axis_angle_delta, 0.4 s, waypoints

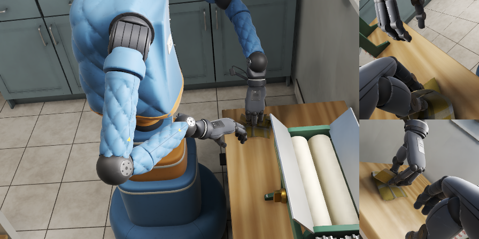R 316 -191 79, 29 12 -95, 88 36 31, 40, tips 17 19 123, 26 75 125, 6 75 124, -15 75 121. L 400 -65 44, 1 11 -99, 13 99 11, 0, tips 16 -40 124, 24 -55 126, 6 -55 125, -12 -46 120. Camera 278 -1169 1080, -9 74 -67, 99 2 -12

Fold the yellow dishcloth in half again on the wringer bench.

right position: 0.0 0.0 0.0; gripper: 4.0; thumb: 0.0 0.0 0.0; index: 0.0 0.0 0.0; middle: 0.0 -0.1 0.0; ring: 0.0 0.0 0.0
left position: -0.3 -0.7 -0.3; rotation: 0.99 -0.15 -0.01 13.7; thumb: 0.2 -1.6 -0.6; index: -0.1 1.0 -0.4; middle: 0.0 0.5 -0.2; ring: 0.0 0.0 0.0
